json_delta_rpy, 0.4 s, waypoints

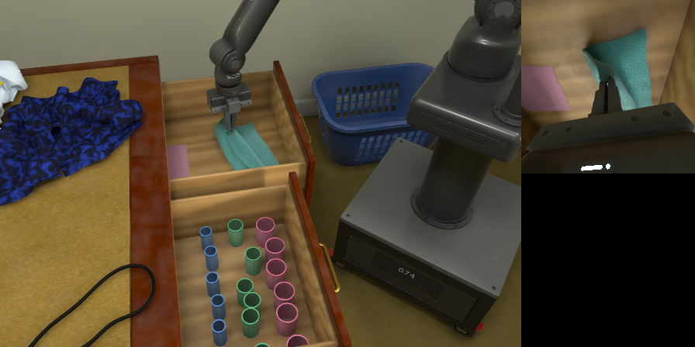R 567 362 75, 1 0 -100, -58 -82 -1, 3. Camera -87 1171 977, 39 -57 -73, -83 -56 0

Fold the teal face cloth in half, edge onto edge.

{"arm": {"position": {"x": -2.9, "y": -20.2, "z": -1.2}, "rotation": {"roll": 0.1, "pitch": -0.1, "yaw": 17.6}, "grip": 0.00}}
